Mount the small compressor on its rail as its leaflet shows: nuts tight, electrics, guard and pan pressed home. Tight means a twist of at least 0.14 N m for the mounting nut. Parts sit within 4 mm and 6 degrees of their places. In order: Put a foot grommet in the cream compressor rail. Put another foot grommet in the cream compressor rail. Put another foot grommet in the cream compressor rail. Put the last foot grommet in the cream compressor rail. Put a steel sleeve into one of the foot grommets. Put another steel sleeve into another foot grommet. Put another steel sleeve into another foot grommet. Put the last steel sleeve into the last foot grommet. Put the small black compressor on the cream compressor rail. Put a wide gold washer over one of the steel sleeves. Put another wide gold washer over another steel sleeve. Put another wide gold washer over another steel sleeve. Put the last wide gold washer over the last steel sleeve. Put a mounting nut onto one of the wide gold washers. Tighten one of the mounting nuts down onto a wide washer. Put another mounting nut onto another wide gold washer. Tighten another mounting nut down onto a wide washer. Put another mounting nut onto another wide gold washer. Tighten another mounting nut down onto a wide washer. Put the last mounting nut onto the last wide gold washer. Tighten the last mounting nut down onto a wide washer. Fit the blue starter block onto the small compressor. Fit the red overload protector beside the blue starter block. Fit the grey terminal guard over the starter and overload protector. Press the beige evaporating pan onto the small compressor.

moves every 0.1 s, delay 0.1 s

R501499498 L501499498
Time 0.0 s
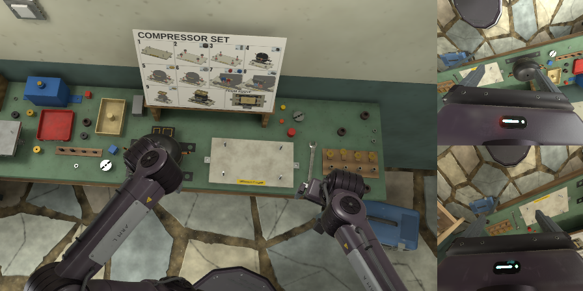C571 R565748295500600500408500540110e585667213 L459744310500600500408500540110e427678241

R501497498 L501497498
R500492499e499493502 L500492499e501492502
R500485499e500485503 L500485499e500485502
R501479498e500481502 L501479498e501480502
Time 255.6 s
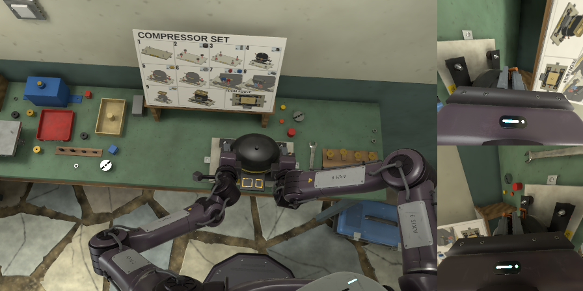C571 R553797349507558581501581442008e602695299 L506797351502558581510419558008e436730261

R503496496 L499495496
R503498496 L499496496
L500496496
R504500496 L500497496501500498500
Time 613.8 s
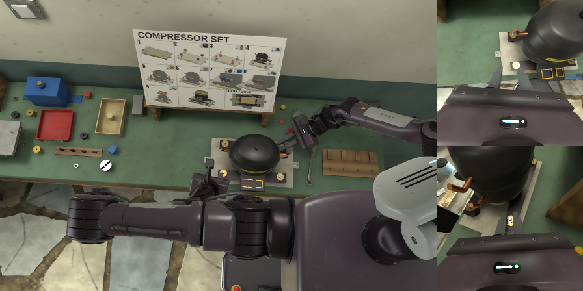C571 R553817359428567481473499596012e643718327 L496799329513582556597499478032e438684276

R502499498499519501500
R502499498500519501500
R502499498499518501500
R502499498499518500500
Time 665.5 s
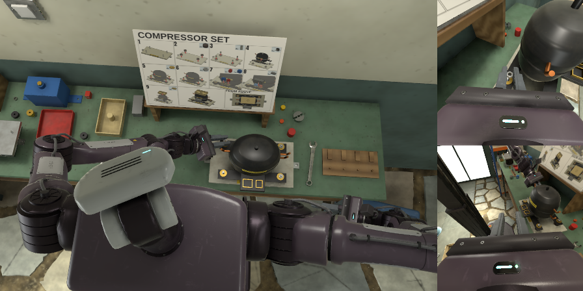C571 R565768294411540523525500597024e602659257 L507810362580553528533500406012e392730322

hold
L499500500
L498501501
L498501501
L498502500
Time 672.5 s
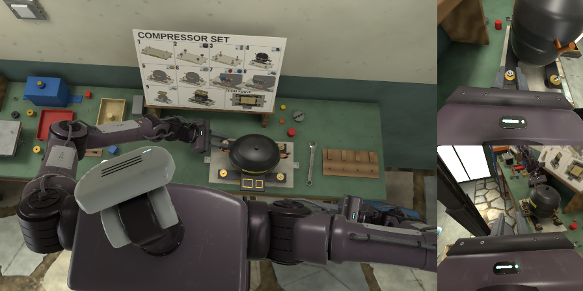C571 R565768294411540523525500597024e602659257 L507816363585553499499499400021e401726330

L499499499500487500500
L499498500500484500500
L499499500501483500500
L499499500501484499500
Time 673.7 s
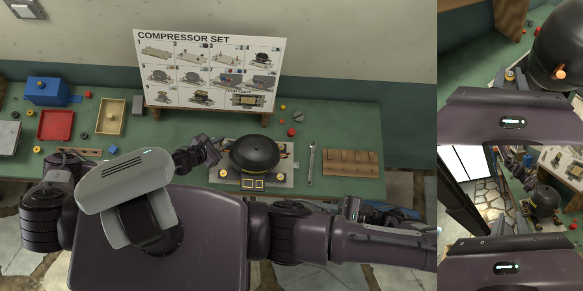C571 R565768294411540523525500597024e602659257 L506816364564553555565499424021e397740312

L499499500501494500500
L499499500500498500500
hold
L499500499500500500479
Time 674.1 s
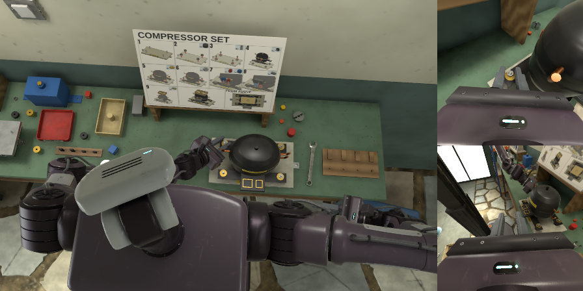C571 R565768294411540523525500597024e602659257 L506816364561553559570499428021e398741311

hold
hold
hold
L498499499500501500500
L498499499500505499500
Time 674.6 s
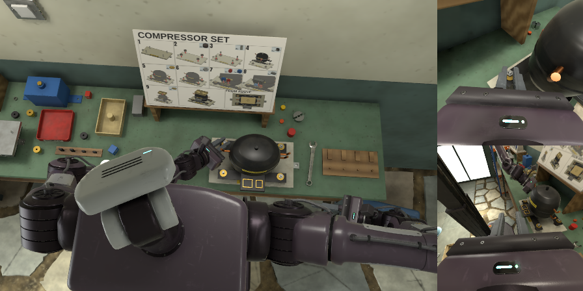C571 R565768294411540523525500597024e602659257 L506816364561553558569500428012e398741311

L499500499501509499500
L499500499501512500500
L500500499500515500500
L500500499500516500500
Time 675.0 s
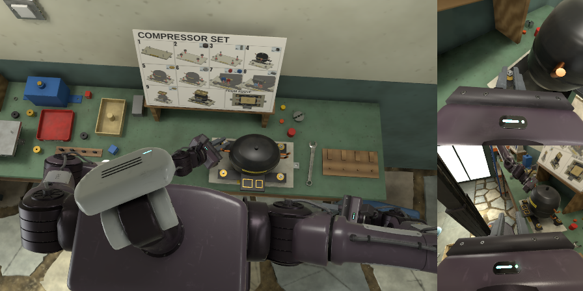C571 R565768294411540523525500597024e602659257 L506816363568552551560499420012e396739314

L499500499500516500500
L500500499500516501500
L500500498501516501500
L500500498501516500500
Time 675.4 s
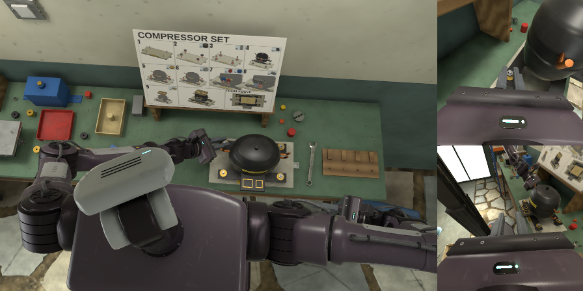C571 R565768294411540523525500597024e602659257 L506816363580553529535499406012e395732322

L500500498500517500500
L500500498500517500500
L500500498500516500500
L499500498500513500500
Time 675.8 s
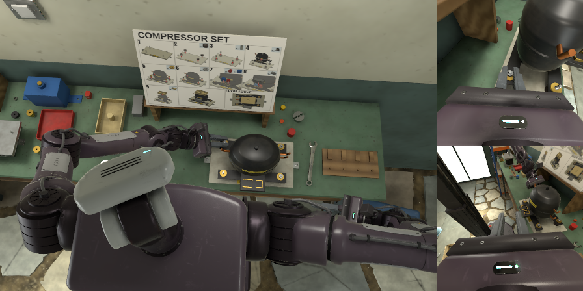C571 R565768294411540523525500597024e602659257 L506816363585552510512499401012e398729326

L499500498501510500500
L499500499501506500500
hold
hold
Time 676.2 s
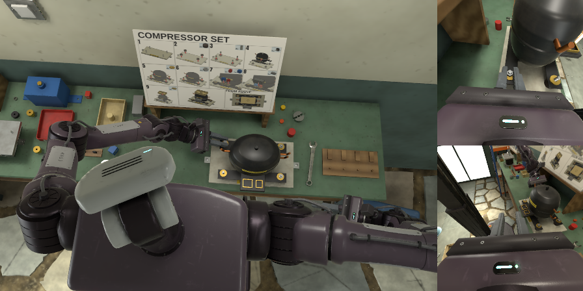C571 R565768294411540523525500597024e602659257 L506816362585552497496499400012e402726330

L499500499500500500515
L499500499500500500509
hold
hold
hold
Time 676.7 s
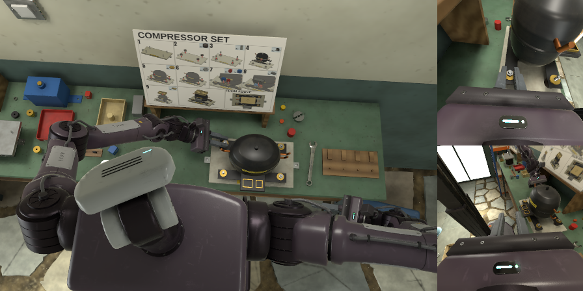C571 R565768294411540523525500597024e602659257 L506816363585552497496499400021e402726330

hold
L500499499500499500500
L500499499500495500500
L499498499500491500500
L499498500500487500500
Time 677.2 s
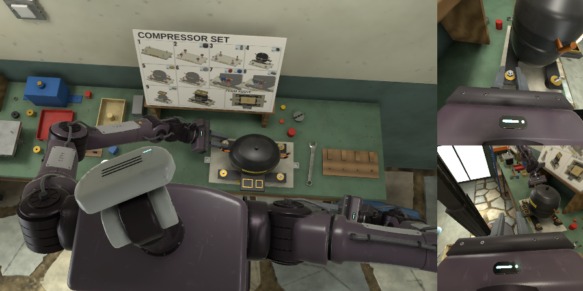C571 R565768294411540523525500597024e602659257 L507817363585553499500499400021e401727330

L499499500500485500500
L499499500501484500500
L499499500501483500500
L499499500500483500500
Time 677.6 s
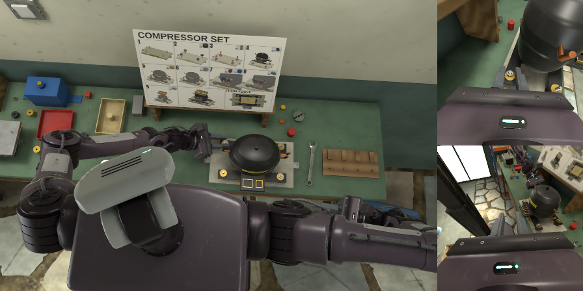C571 R565768294411540523525500597024e602659257 L507816363582553521525500403021e395731323

L498499500500484500500
L499499500500484499500
L499499500500483499500
L499499500500483500500
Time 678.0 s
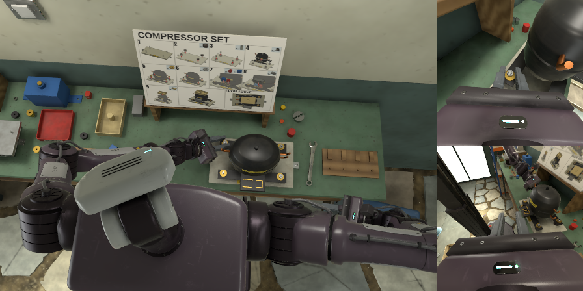C571 R565768294411540523525500597024e602659257 L506816363576553538546499411021e395735318

L498499500501484500500
L498500499500487500500
L498500499500489500500
hold
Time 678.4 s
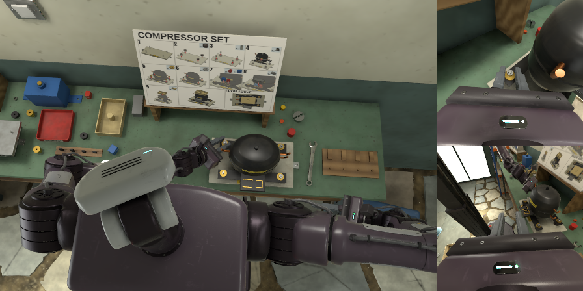C571 R565768294411540523525500597024e602659257 L506816364563553556567499426021e398741311

L499499499500498500500
hold
L499499499500500500479
hold
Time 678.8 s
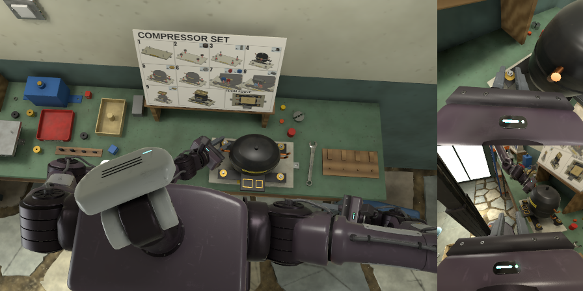C571 R565768294411540523525500597024e602659257 L506816364561553559570499428021e398741311

hold
hold
hold
hold
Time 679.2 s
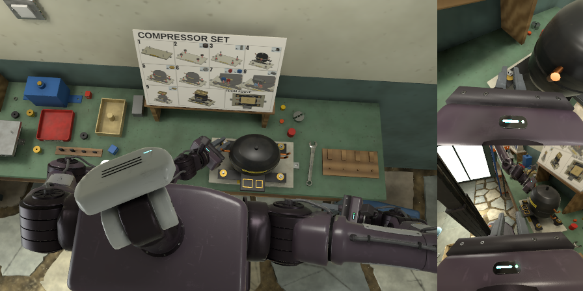C571 R565768294411540523525500597024e602659257 L506816364561553558569499428013e398741311

L499500500501501500500
L499500500501505500500
L500500500500509500500
L500501500500512500500
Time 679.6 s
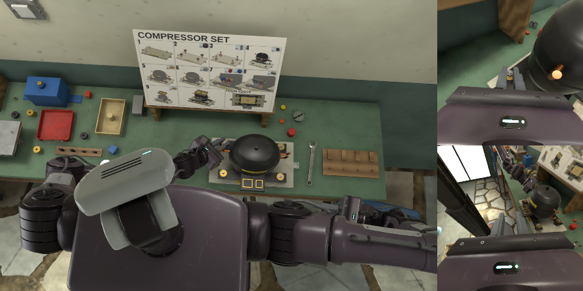C571 R565768294411540523525500597024e602659257 L506816363566553554564499423012e397740312

L500501499500515500500
L500501499500516500500
L500501499500516500500
L500501499501516500500
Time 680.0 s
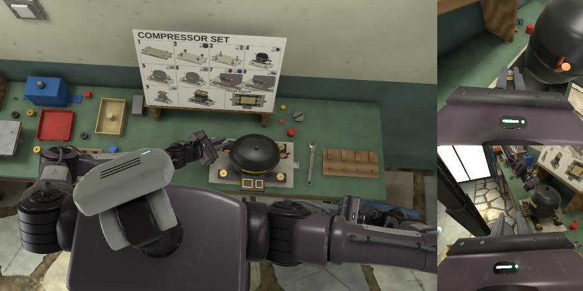C571 R565768294411540523525500597024e602659257 L506816363577553536543499410012e394735318

L500501499501516500500
L500501498500516501500
L500501498500516501500
L500501498501516500500
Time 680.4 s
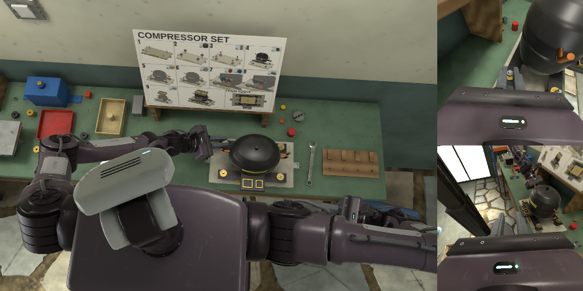C571 R565768294411540523525500597024e602659257 L506816363584552516519499402012e396730325

L500501498501516500500
L500501498500514501500
L500501498500510501500
L500501498500506500500
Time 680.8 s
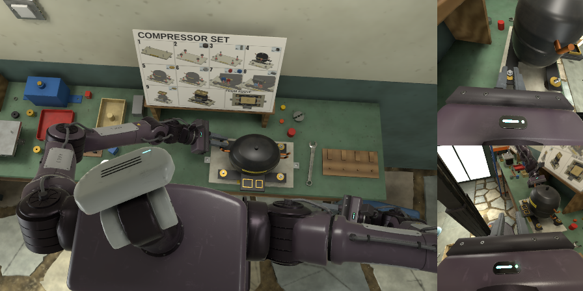C571 R565768294411540523525500597024e602659257 L506816363585552498498499400012e401726330

hold
hold
L500501499500500500515
L500501499500500501509
hold
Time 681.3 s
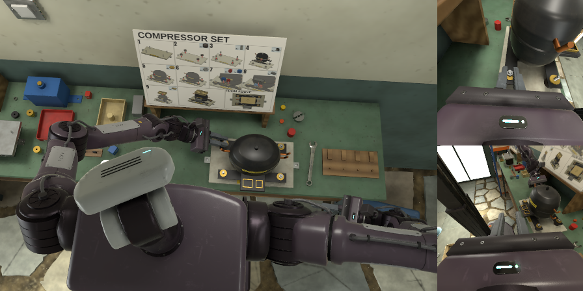C571 R565768294411540523525500597024e602659257 L506816362585552496496500400012e402726330

hold
hold
hold
L499499498500499500500
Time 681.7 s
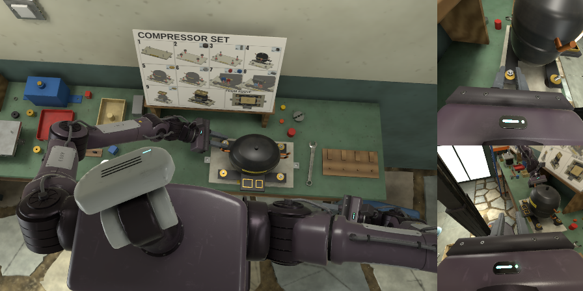C571 R565768294411540523525500597024e602659257 L507817363585553497496499400021e402726330

L499499498500495499500
L499499499500491499500
L499499500500487500500
L499499500500484500500
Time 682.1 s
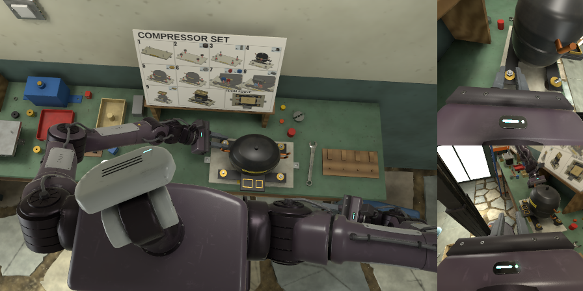C571 R565768294411540523525500597024e602659257 L507817363585553505506499400021e399728327

L500499500501484500500
L499499500501484500500
L499499500500483500500
L499500500500484500500
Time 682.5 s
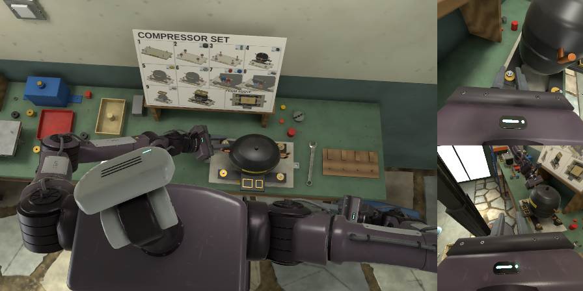C571 R565768294411540523525500597024e602659257 L506817363581553526531500405021e395733321

L499499500500484500500
L499499500500483500500
L499499500500483499500
L499499500500484500500
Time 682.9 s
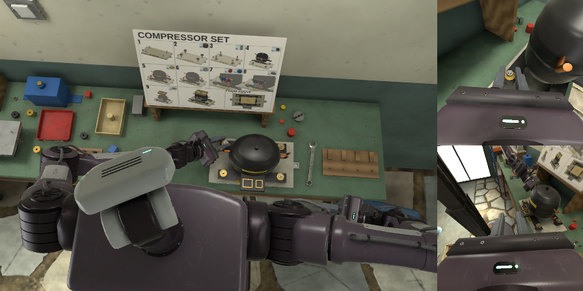C571 R565768294411540523525500597024e602659257 L506816363571553546554499416021e396738314

L498499499500486500500
L498499499501489500500
L499500499501494500500
hold
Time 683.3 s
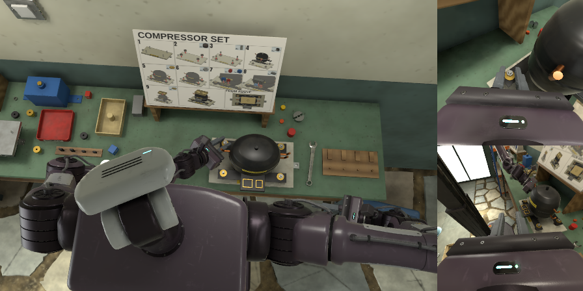C571 R565768294411540523525500597024e602659257 L506816363562553558568499427021e398741311

hold
L499499499500500500479
hold
hold
hold
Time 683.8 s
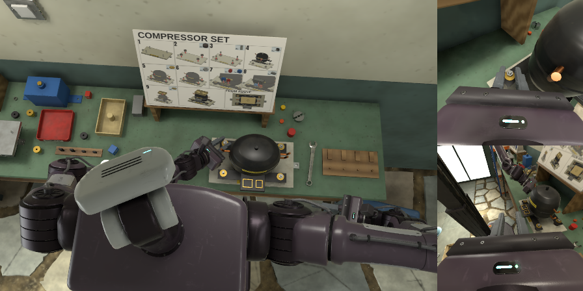C571 R565768294411540523525500597024e602659257 L506816364561553559570500428021e398741310

hold
hold
L499500499500501500500
L500500499500505500500
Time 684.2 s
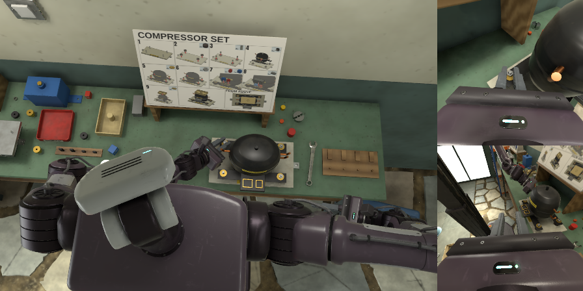C571 R565768294411540523525500597024e602659257 L506816364561553559570500428013e398741310

L500500498500509500500
L500500498500513500500
L500500498500516500500
L500500498500516500500
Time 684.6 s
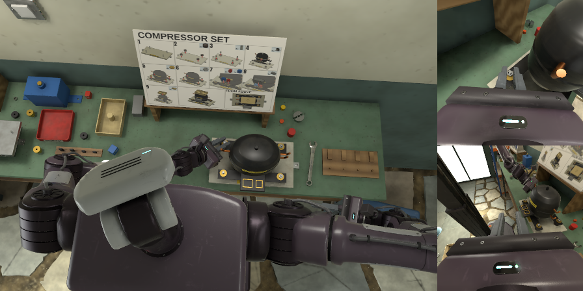C571 R565768294411540523525500597024e602659257 L506816364570553548557500418013e395737315

L500500498500516500500
L500500498500516500500
L500500498500516500500
L500500498501516500500
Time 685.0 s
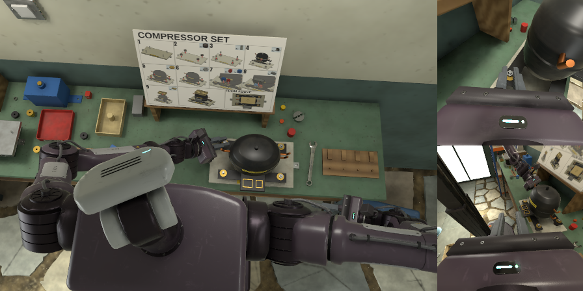C571 R565768294411540523525500597024e602659257 L507816363580553529534499406012e395732321

L500500498501516500500
L500500498500516500500
L500500498500515500500
L500500498501513500500
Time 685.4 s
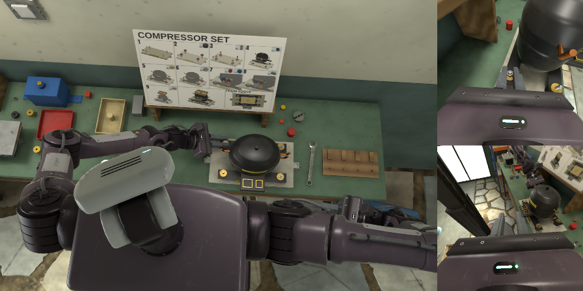C571 R565768294411540523525500597024e602659257 L507816363585552508509499400012e399728328

L500500498501510500500
L499500499501506500500
hold
hold
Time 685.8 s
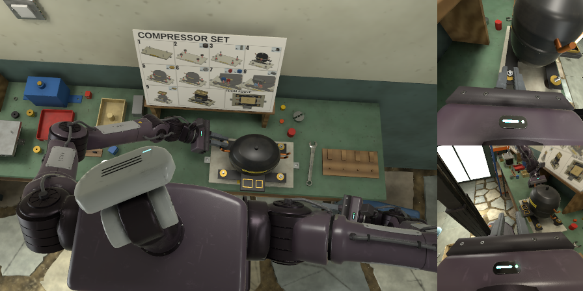C571 R565768294411540523525500597024e602659257 L507816362585552497497499400012e402726330

L499500499500500500514
L500500499500500500509
hold
hold
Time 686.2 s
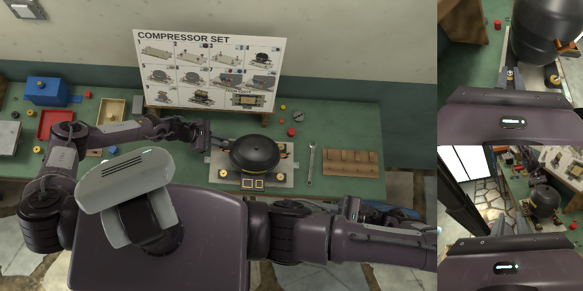C571 R565768294411540523525500597024e602659257 L507817362585552496496499400020e402726330

hold
L499498500
L499498500501499500500
L499498500501495500500
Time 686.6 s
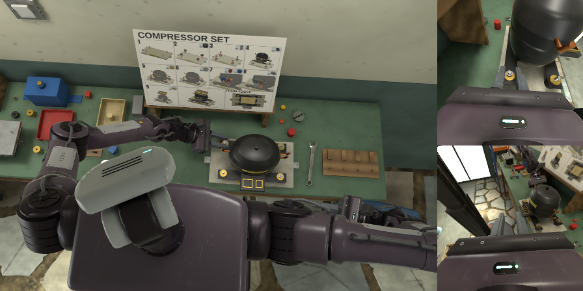C571 R565768294411540523525500597024e602659257 L507817362585553497496499400021e402726330

L499499499500491500500
L499499499500487500500
L499499500500484500500
L499499500500483500500
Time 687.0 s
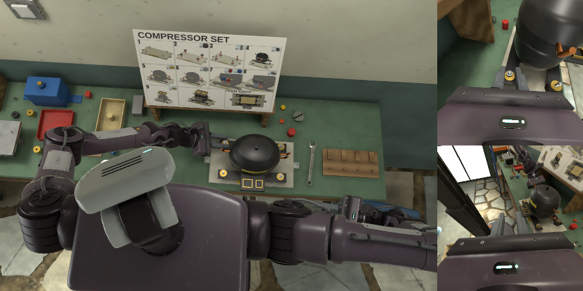C571 R565768294411540523525500597024e602659257 L507816363584553513516500401021e397729325

L498499500500484500500
L499499501500484499500
L499500501500483499500
L499499500500484500500
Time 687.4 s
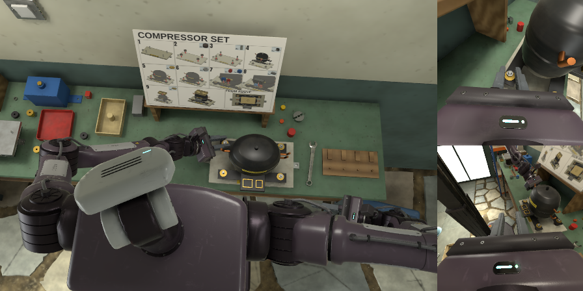C571 R565768294411540523525500597024e602659257 L507817363578553534540499408021e395734319

L498499500501484500500
L499499500501483500500
L499500499500484500500
L498499499500486500500
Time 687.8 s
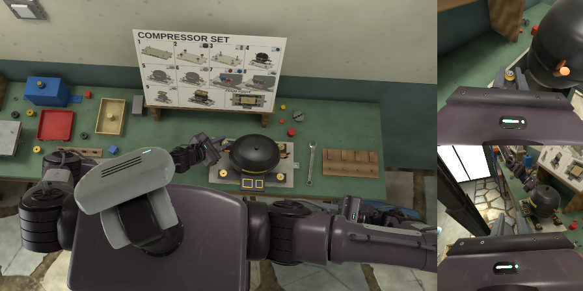C571 R565768294411540523525500597024e602659257 L506816364567553552561499421021e397739313

L498499500500489500500
L499499499500494500500
hold
hold
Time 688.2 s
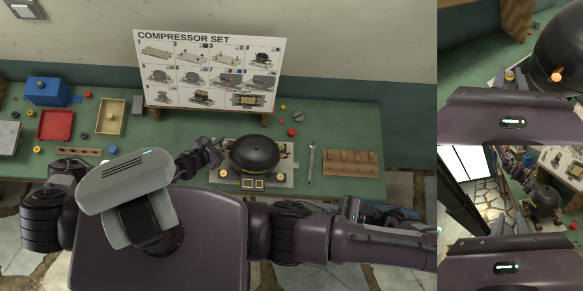C571 R565768294411540523525500597024e602659257 L506816364561553559569499428021e398741310

L499500499500500500479
hold
hold
hold
hold
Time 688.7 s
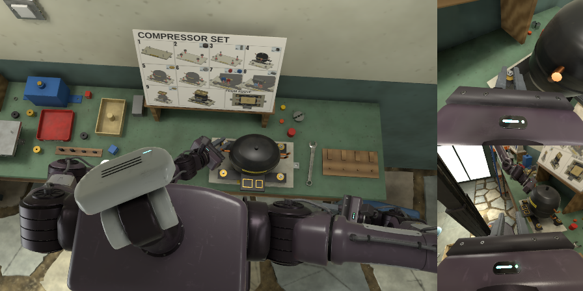C571 R565768294411540523525500597024e602659257 L506816364561553559570499428013e398742310

hold
L499499499500501500500
L499499499500505500500
L500499499500509499500
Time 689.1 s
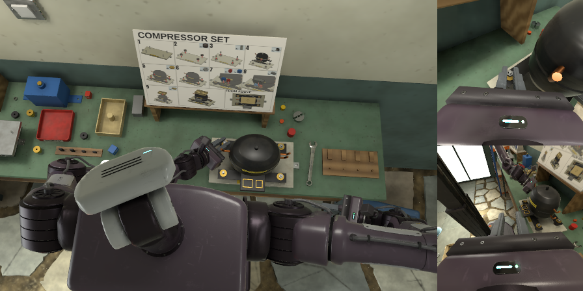C571 R565768294411540523525500597024e602659257 L506816364563553556567499426012e398741311

L500499499501513500500
L500499498501515500500
L500499498500516500500
L500499498500516500500
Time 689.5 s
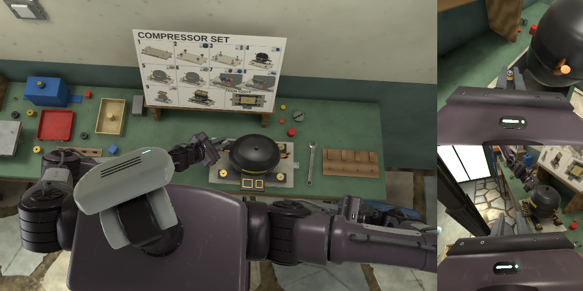C571 R565768294411540523525500597024e602659257 L506816363574553541549499413012e395736316

L500499498500516500500
L500499498500516500500
L500499498501516500500
L500499498501516500500
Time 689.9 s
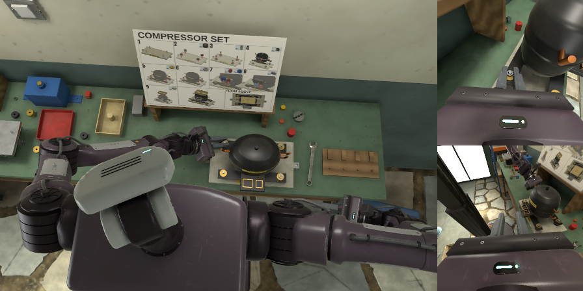C571 R565768294411540523525500597024e602659257 L506817363582553521525500403012e396731323

L500499498500516500500
L500499498500515500500
L500499498500513500500
L500499498500510500500
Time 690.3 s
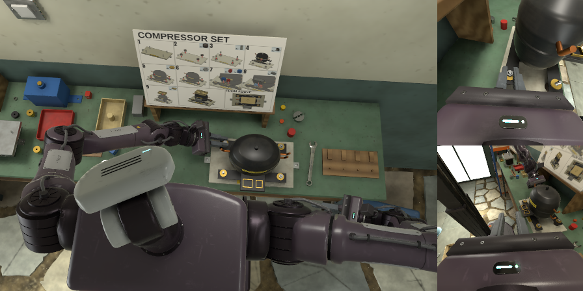C571 R565768294411540523525500597024e602659257 L507817363585553501502499400012e400727329

L500499498500506500500
hold
hold
L500499499500499499514
